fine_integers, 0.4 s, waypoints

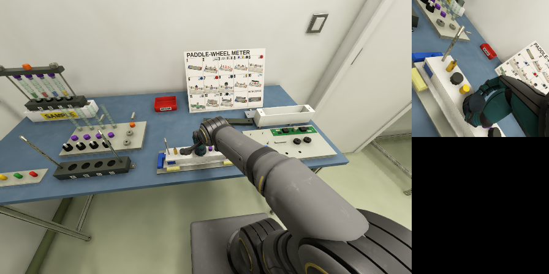R 390 129 65, -1 0 -100, 98 22 -1, 40, tips 14 12 105, 20 64 105, 5 66 105. Base. Head -7 47. Camera 18 150 530, 68 -8 -73, -12 -99 0
39020,12913,6538,-19581,-24498,105,4000,1405,1246,10452,1985,6445,10487,524,6567,10499,0,0,0,-1190,8220

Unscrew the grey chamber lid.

39181,12782,6516,-10152,-29736,4,2507,1403,1828,10405,1994,6140,10484,532,6181,10458,2,-9,-2,-1184,8220
